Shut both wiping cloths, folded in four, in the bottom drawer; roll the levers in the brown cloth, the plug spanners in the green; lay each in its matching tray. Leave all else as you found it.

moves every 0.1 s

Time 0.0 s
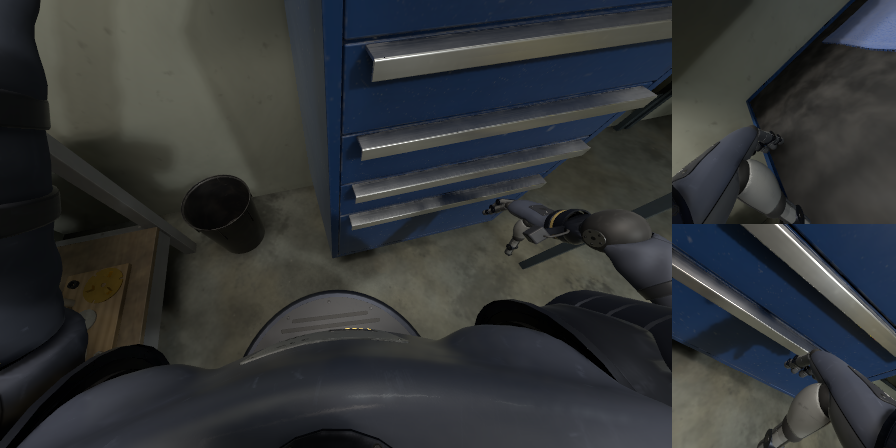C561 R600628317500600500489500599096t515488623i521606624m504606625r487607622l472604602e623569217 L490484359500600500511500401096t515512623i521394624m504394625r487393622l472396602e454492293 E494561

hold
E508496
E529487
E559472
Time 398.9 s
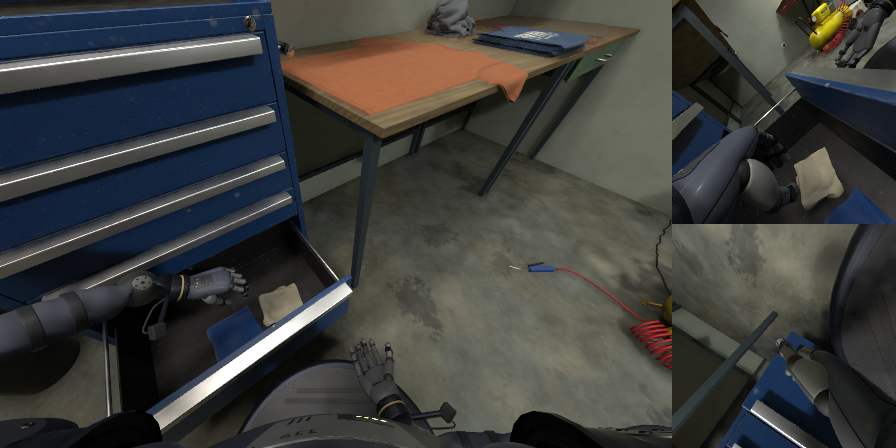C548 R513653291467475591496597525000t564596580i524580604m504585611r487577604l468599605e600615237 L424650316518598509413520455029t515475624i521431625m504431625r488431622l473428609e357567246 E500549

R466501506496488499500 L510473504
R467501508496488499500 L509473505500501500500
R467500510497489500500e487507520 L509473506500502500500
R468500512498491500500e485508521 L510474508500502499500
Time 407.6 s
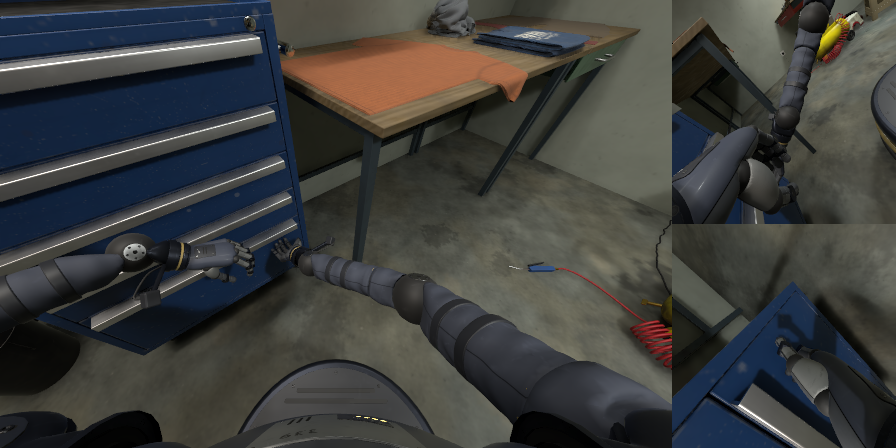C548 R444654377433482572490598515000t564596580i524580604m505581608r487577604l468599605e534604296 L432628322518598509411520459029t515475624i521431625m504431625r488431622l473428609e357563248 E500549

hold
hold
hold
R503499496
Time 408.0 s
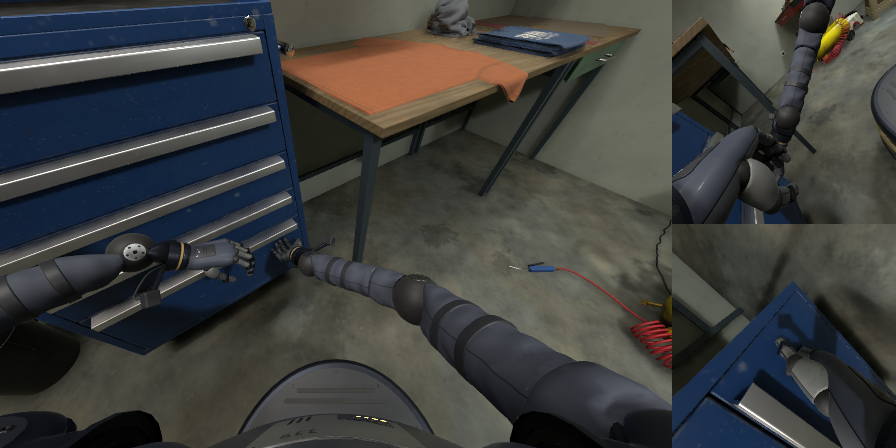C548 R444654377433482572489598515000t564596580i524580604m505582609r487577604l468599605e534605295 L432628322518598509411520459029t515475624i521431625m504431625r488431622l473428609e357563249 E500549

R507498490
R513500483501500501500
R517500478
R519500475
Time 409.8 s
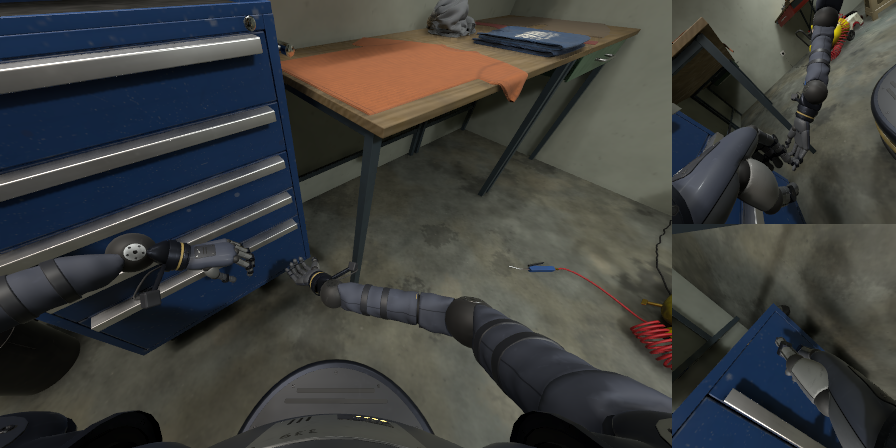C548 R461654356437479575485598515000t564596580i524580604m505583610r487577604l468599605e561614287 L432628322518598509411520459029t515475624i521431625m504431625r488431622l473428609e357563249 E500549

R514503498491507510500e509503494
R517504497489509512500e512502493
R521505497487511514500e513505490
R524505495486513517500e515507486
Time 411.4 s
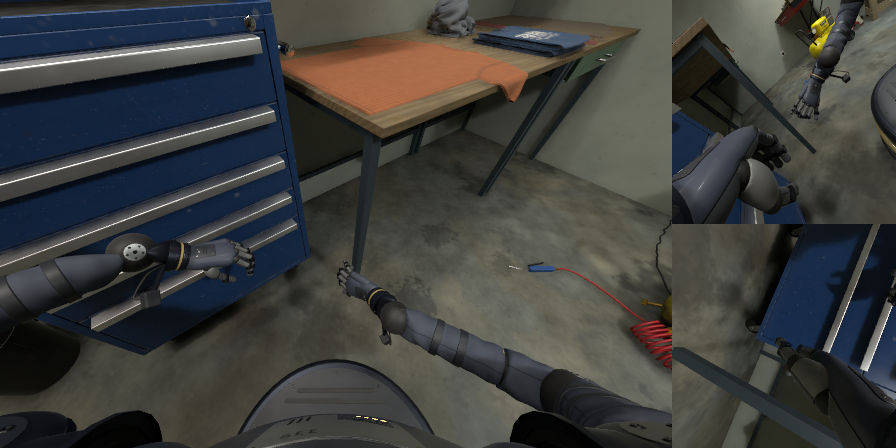C548 R517663341523549584403508522000t564596580i524580604m505583610r487577604l468599605e594617255 L432628322518598509411520459029t515475624i521431625m504431625r488431622l473428609e357563249 E500549

R531491485488521528500e521491475
R528489485489520527500e520490477
R525488486490519526500e519488479
R523486487491518525500e518487481
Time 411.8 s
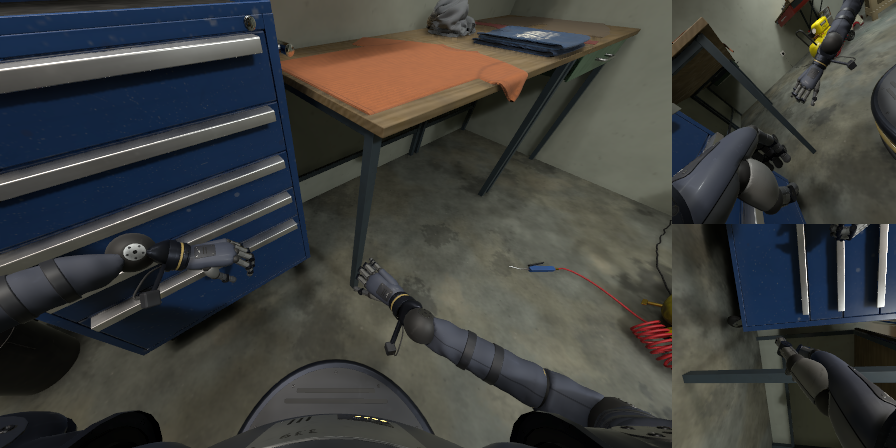C548 R529659333521572567417476551000t564596580i524580604m505583610r487577604l468599605e604612245 L432628322518598509411520459029t515475624i521431625m504431625r488431622l473428609e357563249 E500549

R520484488492517524500e517487482
R517483489493515523500e515487484
R515483490494514521500e514486486
R513484491495512519500e512487488
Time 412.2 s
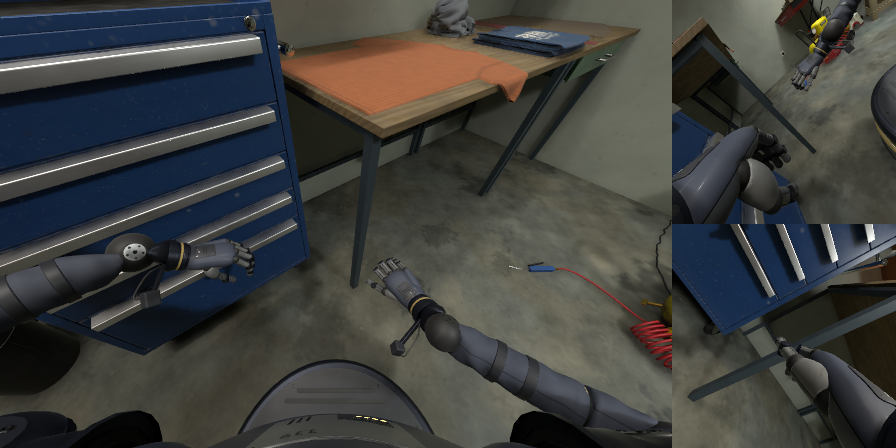C548 R536653328508583555443459571000t564596580i524580604m505583610r487577604l468599605e610606238 L432628322518598509411520459029t515475624i521431625m504431625r488431622l473428609e357563249 E500549

R510485492496510517500e511488490
R507486493497509515500e509489492
R506487494497508513500e508490493
R505489495497506511500e507492495
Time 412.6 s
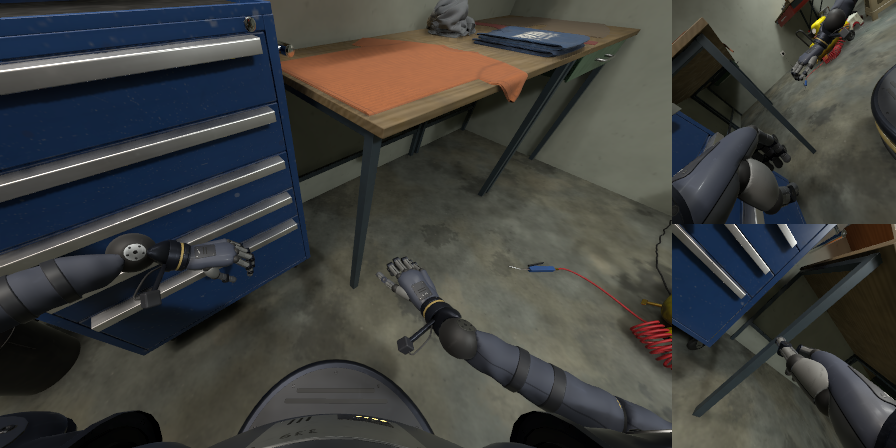C548 R539647325495586550464452580000t564596580i524580604m505583610r487577604l468599605e615601234 L432628322518598509411520459029t515475624i521431625m504431625r488431622l473428609e357563249 E500549

R504491496498504509500e505494496
R503494498499503506500e503495497
R501496499499502503500
hold
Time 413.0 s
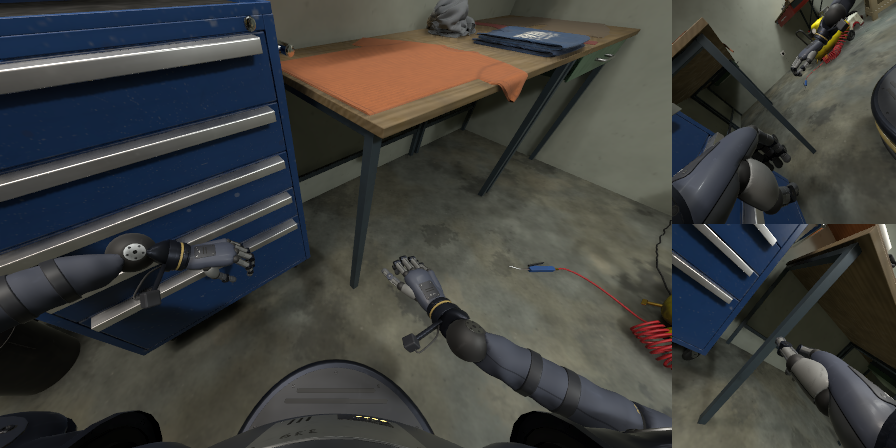C548 R540644324489587548473450582000t564596580i524580604m505583610r487577604l468599605e616599233 L432628322518598509411520459029t515475624i521431625m504431625r488431622l473428609e357563249 E500549

hold
hold
Rt501499501i500500501
Rt509486509i500503508m500502502r500501501
Rt510456528i499512518m500505506r500505507l500501500
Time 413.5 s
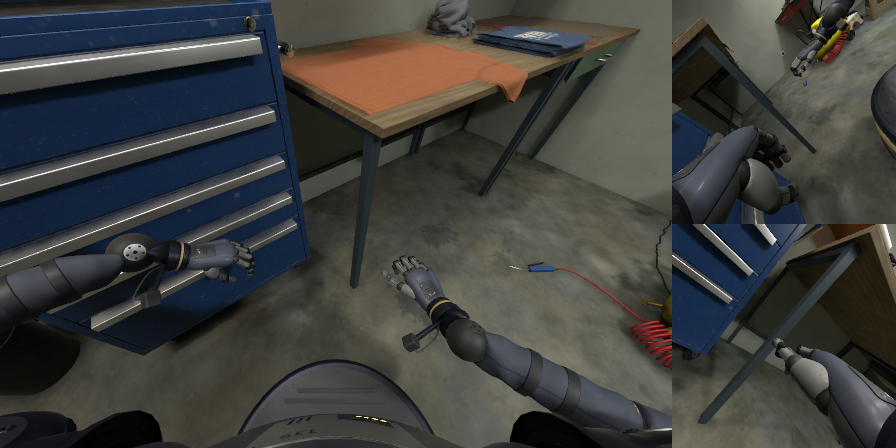C548 R540644323489587548473451583000t570588585i524583609m505584611r487577604l468599605e616599233 L432628322518598509411520459029t515475624i521431625m504431625r488431622l473428609e357563249 E500549

Rt488427541i498521519m500516513r500515514l502502499
R500500500500500501500t448411534i498523510m499520513r501524515l503504498
Ri498508502r501522510l503505497
Rt461464501i499502499m500507502l502504498
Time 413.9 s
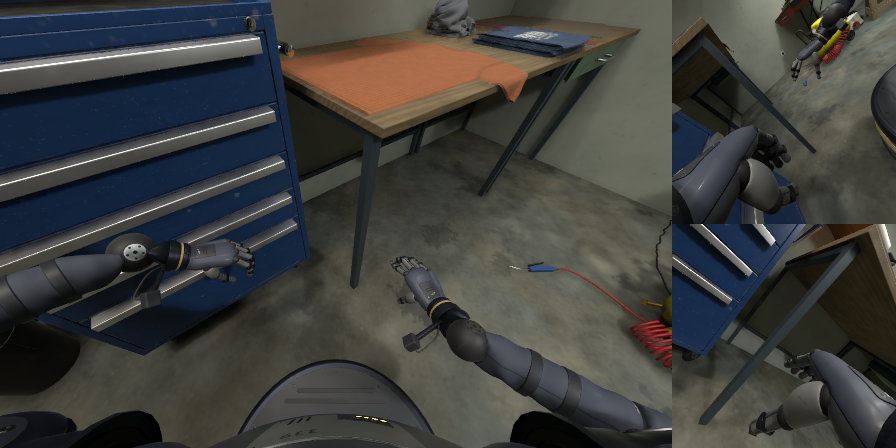C548 R540644324488587548473450583092t526497626i521603625m504605625r487604621l471602603e616599232 L432628322518598509411520459029t515475624i521431625m504431625r488431622l473428609e357563249 E500549

Rt485485497r500505501
Rt492494498m500501500
hold
hold
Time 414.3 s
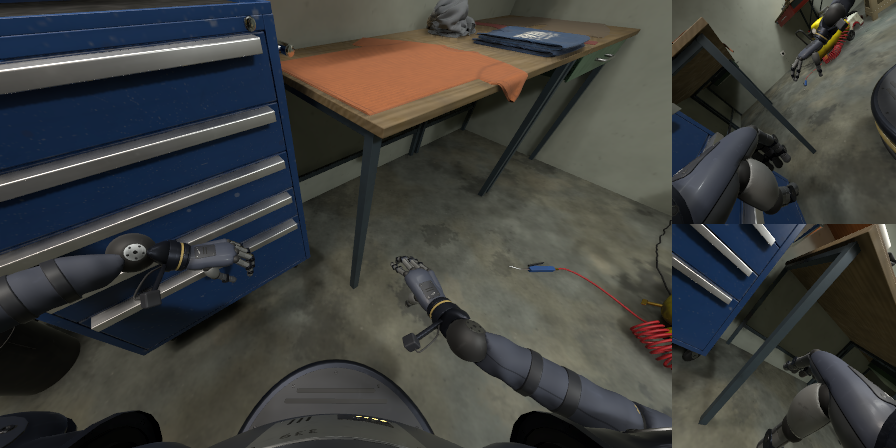C548 R540644323488587548473450583096t515488623i521601626m504606625r487607622l472604602e616599232 L432628322518598509411520459029t515475624i521431625m504431625r488431622l473428609e357563249 E500549

R500498500 L500498500
R500494500e500495500 L500494500e500495500
R500490500e500490500 L500491500e500490500
R500488499e500487500 L500488500e500487500
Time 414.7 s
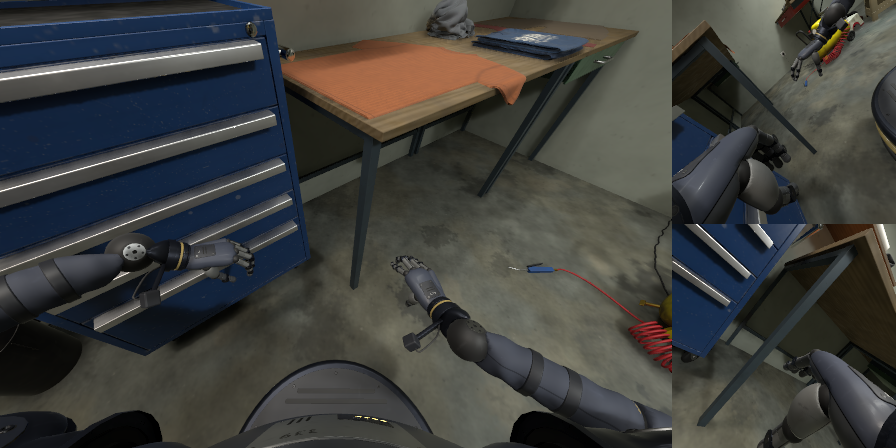C548 R540643323488587548473450583096t515488623i521601626m504606625r487607622l472604602e617599233 L432628322518598509411520459029t515475624i521431625m504431625r488431622l473428609e357564249 E500549

R500486500e500485500 L500485500e500485500
R500482500e500482500 L500482500e500482500
R500479500e500480500 L500479500e500480500
R500476500e501478500 L500477500e500479500
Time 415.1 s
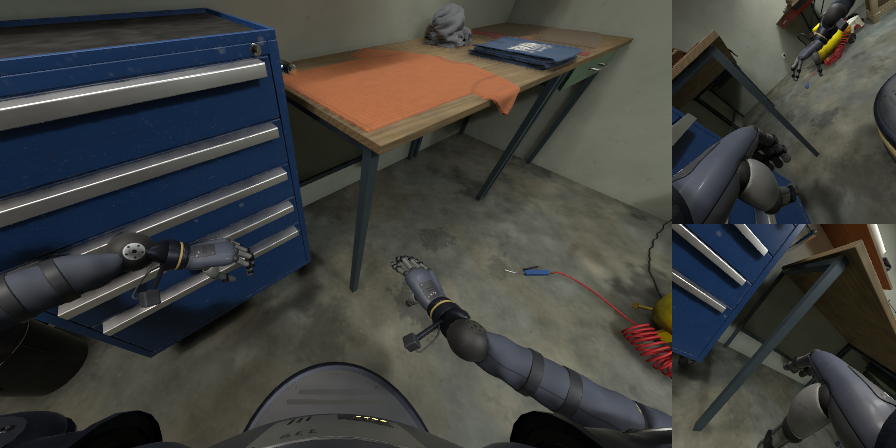C548 R540643323488587548473450583096t515488623i521601626m504606625r487607622l472604602e617599233 L432627322518598509411520459029t515475624i521431625m504431625r488431622l473428609e357564249 E500549

R500474500e502476501 L500474500e500477499
R500475500e501477501 L500475500e500477500
R500479500e500479500 L500478500e500478500
R500479500e500479500 L500479500e500479500
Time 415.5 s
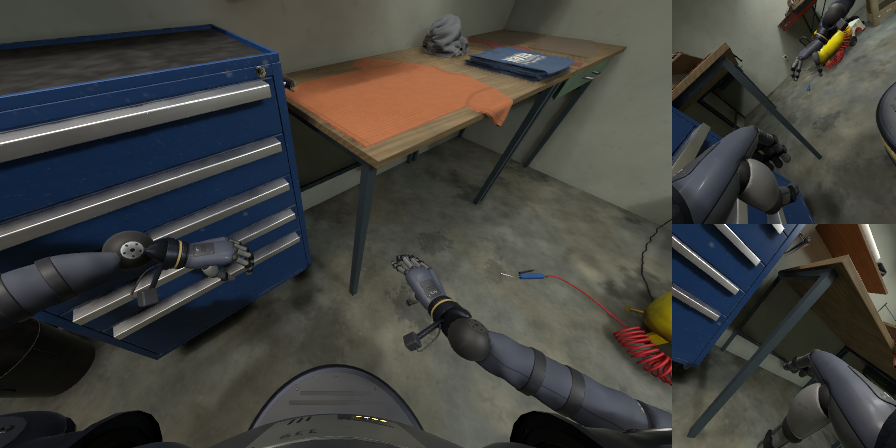C548 R540642323488587548473450583096t515488623i521601626m504606625r487607622l472604602e617599233 L432626322518598509411520459029t515475624i521431625m504431625r488431622l473428609e357564248 E500549

R500479500e500479500 L500479500e500479500
R500479500e500479500 L500479500e500479500
R500479500e500479500 L500479500e500479500
R500480500e500480499 L500480500e500480500
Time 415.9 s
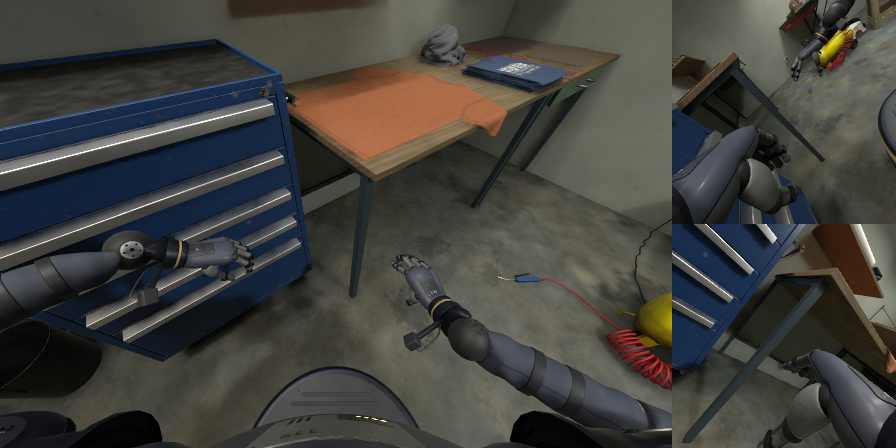C548 R540642323488587548473450583096t515488623i521601626m504606625r487607622l472604602e617599233 L432626322518598509411520459029t515475624i521431625m504431625r488431622l473428609e357563248 E500549

R500479500e500480500 L500479500e500480500
R500480499e500480500 L500480500e500480500
R500480500e500480500 L500480500e500480500
R500481500e499480500 L500481500e500480500
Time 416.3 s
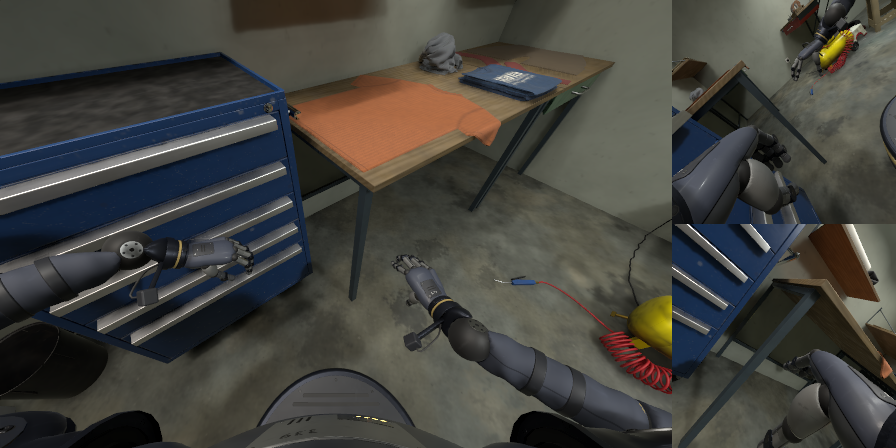C548 R540642323488587548473450583096t515488623i521601626m504606625r487607622l472604602e617599233 L432626322518598509411520459029t515475624i521431625m504431625r488431622l473428609e357563248 E500549

R500479500e500479500 L500479500e500479500
R500479500e500479500 L500479500e500479500
R500479500e500480500 L500479500e500479500
R500480500e500480500 L500480500e500480500
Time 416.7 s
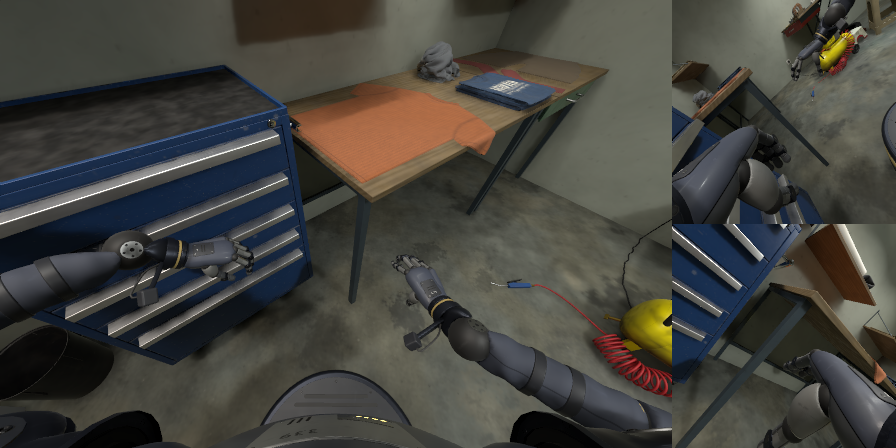C548 R540642323488587548473450583096t515488623i521601626m504606625r487607622l472604602e617598233 L432626322518598509411520459029t515475624i521431625m504431625r488431622l473428609e357562248 E500549

R500480500e500480500 L500480500e500480500
R500480500e500480500 L501480499e500480500
R500480500e500480500 L501480500e500480500
R500480500e500480500 L500481500e500480500
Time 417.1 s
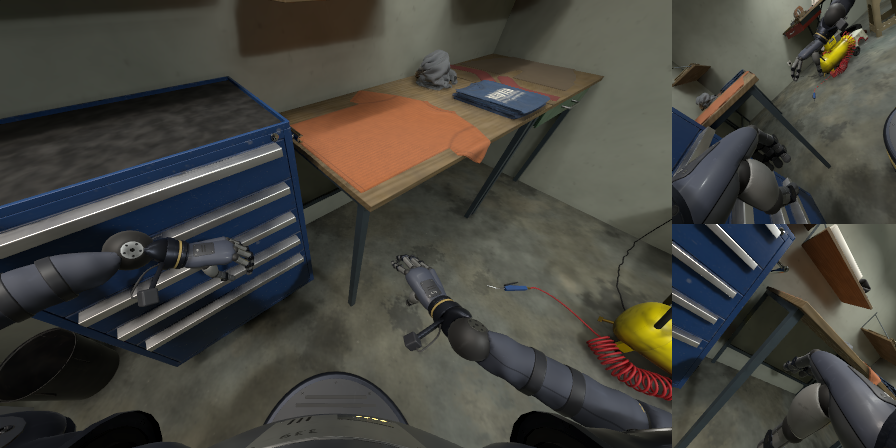C548 R540642323488587548473450583096t515488623i521601626m504606625r487607622l472604602e617599233 L432626322518598509411520459029t515475624i521431625m504431625r488431622l473428609e357563248 E500549

R500481500e500480500 L500481500e500481500
R500481500e499480500 L500480500e500481500
R500479500e500479500 L500479500e500479500
R500477500e500479500 L500478500e500478500
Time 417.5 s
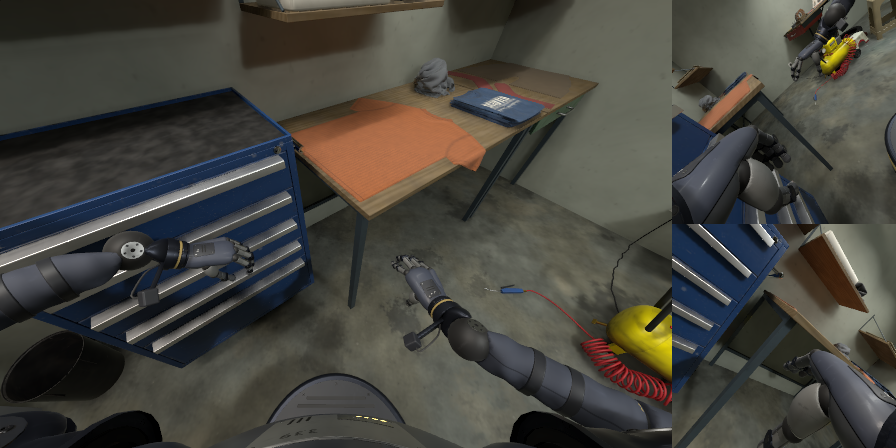C548 R540642323488587548473450583096t515488623i521601626m504606625r487607622l472604602e617599233 L432626322518598509411520459029t515475624i521431625m504431625r488431622l473428609e357564248 E500549

R500479500e500480500 L500479500e500479500
R500480500e500480500 L500479500e500480500
R500481500e500480500 L500481500e500480500
R500480500e500480500 L500481500e500480500
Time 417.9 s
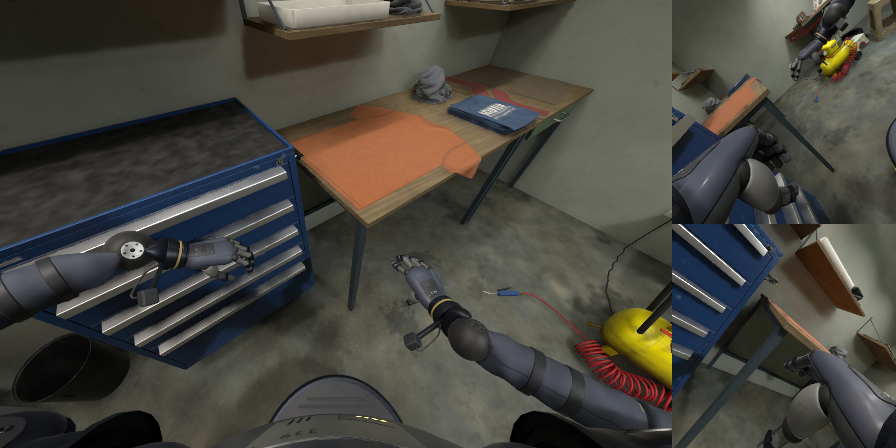C548 R540642323488587548473450583096t515488623i521601626m504606625r487607622l472604602e617599233 L432626322518598509411520459029t515475624i521431625m504431625r488431622l473428609e357563248 E500549

R500480499e500480500 L500480500e500480500
R500480500e500480500 L500480500e500480500
R500480500e500480500 L500479500e500480500
R500479500e500480500 L500479500e500480500
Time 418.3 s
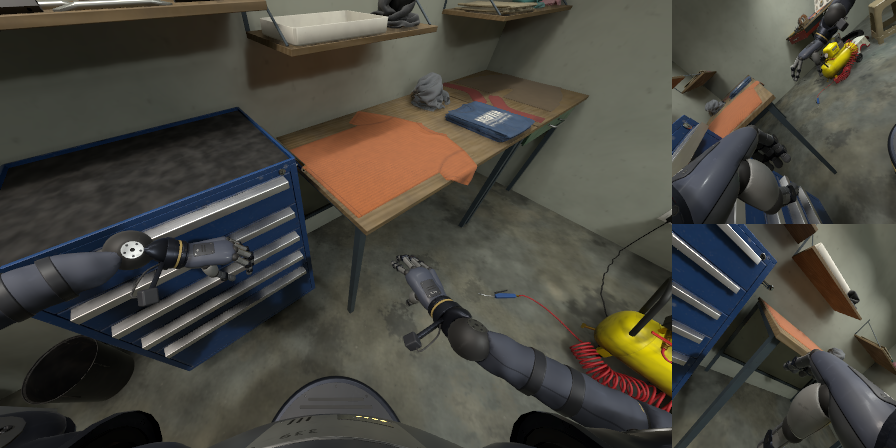C548 R540642323488587548473450583096t515488623i521601626m504606625r487607622l472604602e617599233 L432626322518598509411520459029t515475624i521431625m504431625r488431622l473428609e357563248 E500549

R500480500e500480500 L500480499e500480500
R500480500e500480500 L500480499e500480500
R500481500e500480500 L500481500e500481500
R500480500e500480500 L500480500e500480500
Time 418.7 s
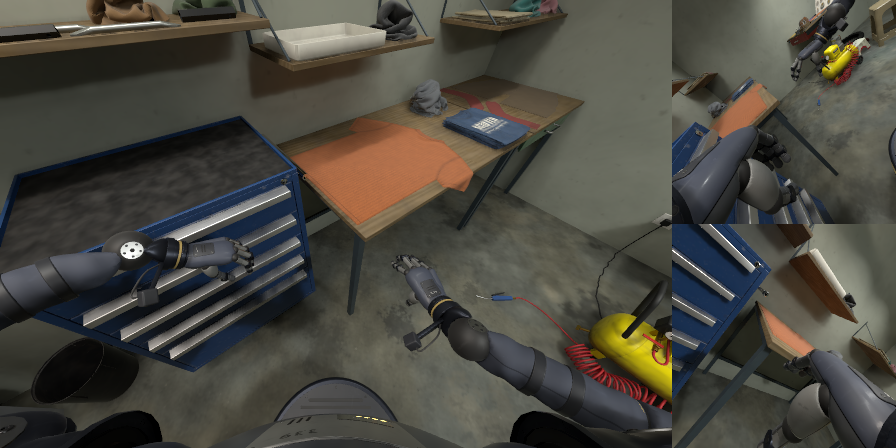C548 R540642323488587548473450583096t515488623i521601626m504606625r487607622l472604602e617599233 L432626322518598509411520459029t515475624i521431625m504431625r488431622l473428609e357564248 E500549

R500481500e499480499 L500481500e500480500
R500483500e498481498 L500483500e500481501
R500487500e498484498 L500487500e501484501
R500490500e499488499 L500490500e500488501
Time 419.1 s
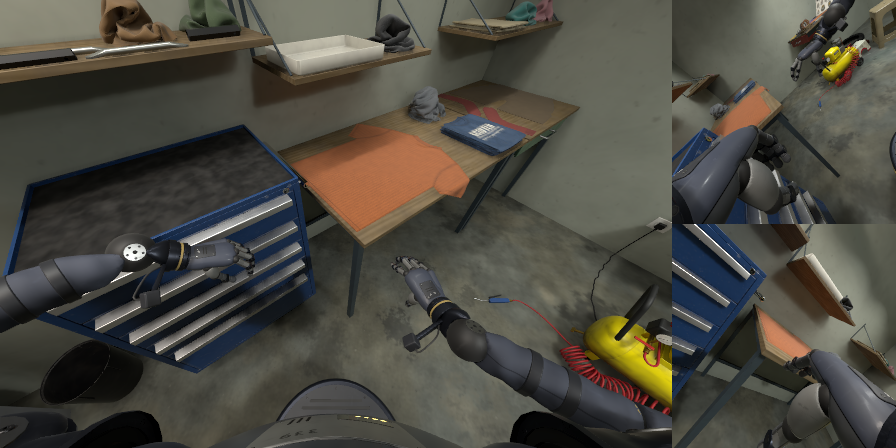C548 R540644324488587548473450583096t515488623i521601626m504606625r487607622l472604602e616599233 L432628322518598509411520459029t515475624i521431625m504431625r488431622l473428609e357564249 E500549

R500493500e500493500 L500493500e500493500
Le500497500
hold
hold
R500498500 L500498500
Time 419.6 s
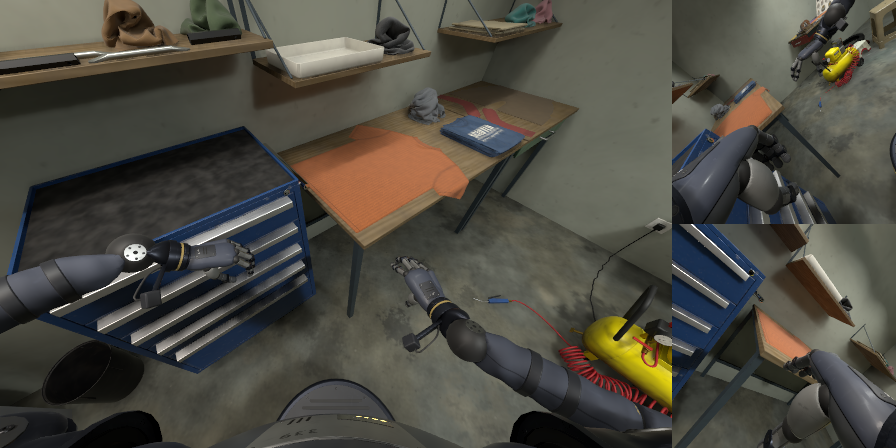C548 R540644323488587548473450583096t515488623i521601626m504606625r487607622l472604602e616599232 L432628322518598509411520459029t515475624i521431625m504431625r488431622l473428609e357563249 E500549

R500496500e500496500 L500496500e500496500
R501492500e500492500 L500492500e500492500
R500487500e500487500 L500487500e500487500
R500482499e500482500 L500482500e500482500
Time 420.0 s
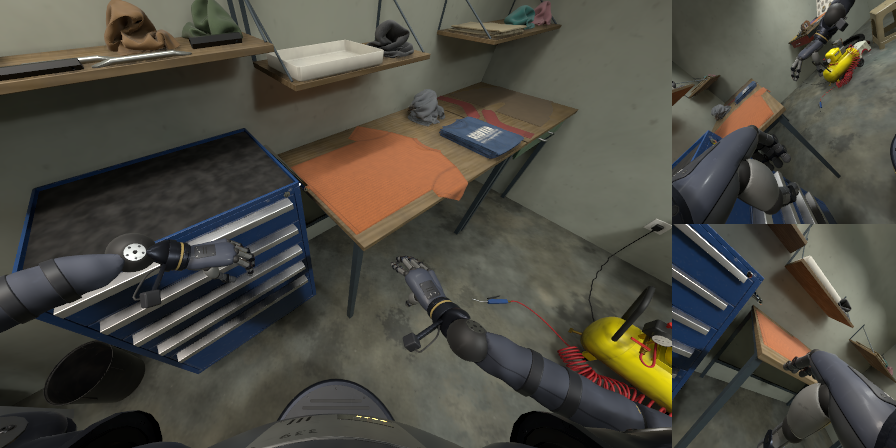C548 R540643323488587548473450583096t515488623i521601626m504606625r487607622l472604602e617599232 L432628322518598509411520459029t515475624i521431625m504431625r488431622l473428609e357563248 E500549

R500478500e500479500 L500478500e500479500
R500475500e501477501 L500475500e500477499
R500472500e502476502 L500473500e499476499
R500477500e501478501 L500477500e500478500
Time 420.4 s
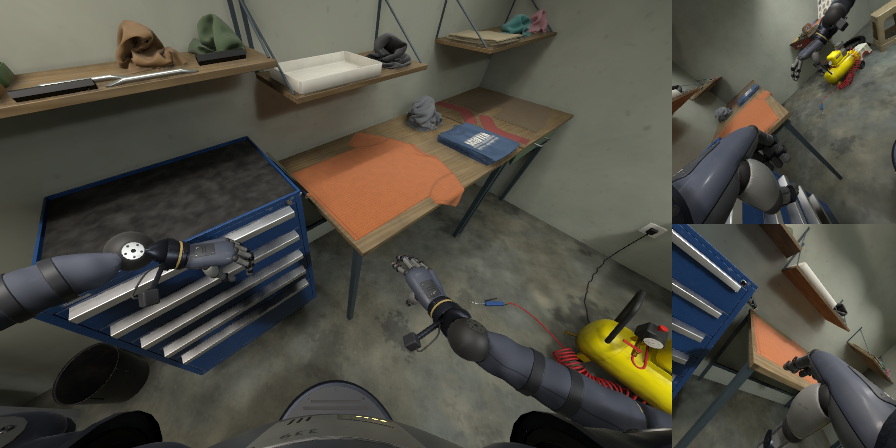C548 R540642323488587548473450583096t515488623i521601626m504606625r487607622l472604602e617598233 L432626322518598509411520459029t515475624i521431625m504431625r488431622l473428609e357562248 E500549

R500479500e500479500 L500478500e500479500
R500479500e500479500 L500478500e500479500
R500479500e500479500 L500479500e500479500
R500479500e500479500 L500480500e500480500
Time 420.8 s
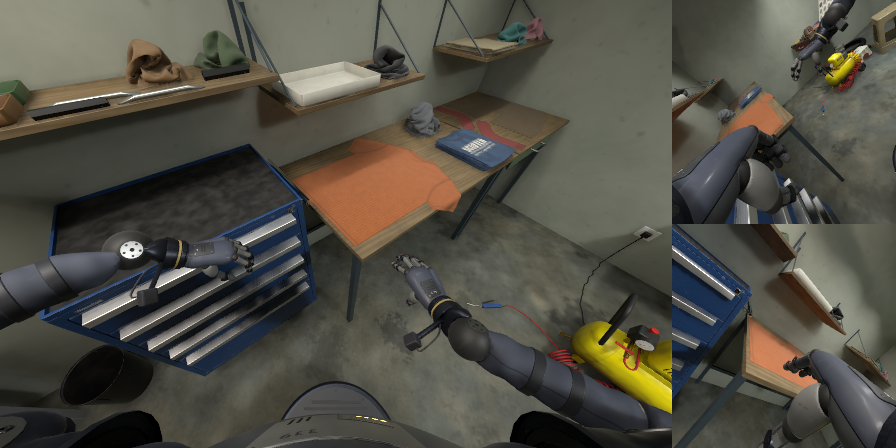C548 R540642323488587548473450583096t515488623i521601626m504606625r487607622l472604602e617598233 L432626322518598509411520459029t515475624i521431625m504431625r488431622l473428609e357562248 E500549

R500478499e500479500 L500479500e500479500
R500479500e500480500 L500479500e500479500
R500481500e500480500 L500480500e500480500
R500480500e500479500 L500480499e500480500
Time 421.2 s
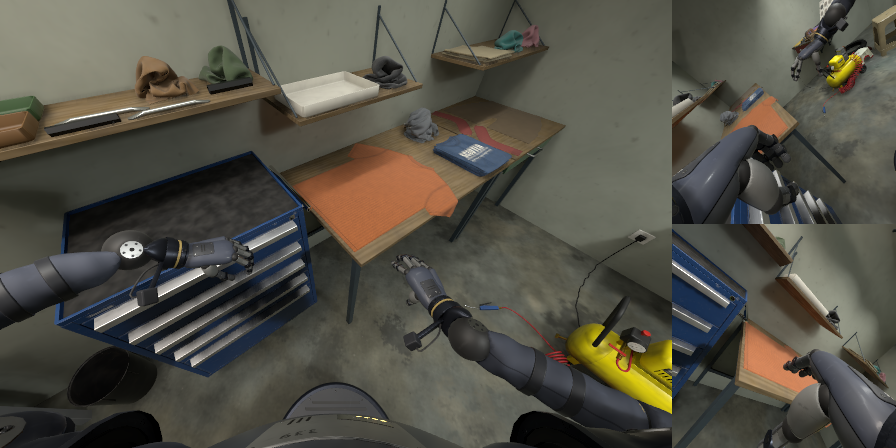C548 R540642323488587548473450583096t515488623i521601626m504606625r487607622l472604602e617598233 L432626322518598509411520459029t515475624i521431625m504431625r488431622l473428609e357562248 E500549

R500480500e500479500 L500480500e500480500
R500479500e500479500 L500479500e500479500
R500479500e500479500 L500479500e500479500
R500479500e500479500 L500479500e500479500
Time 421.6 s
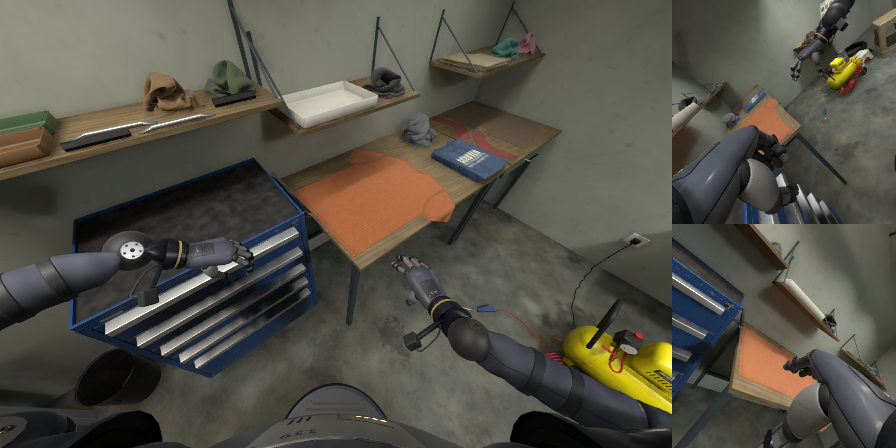C548 R540642323488587548473450583096t515488623i521601626m504606625r487607622l472604602e617598233 L432626322518598509411520459029t515475624i521431625m504431625r488431622l473428609e357562248 E500549

R500478500e500479500 L500478500e500479500
R500479500e500480500 L500479500e500479500
R500480500e500480500 L500480500e500480500
R500480499e500480500 L500480500e500480500
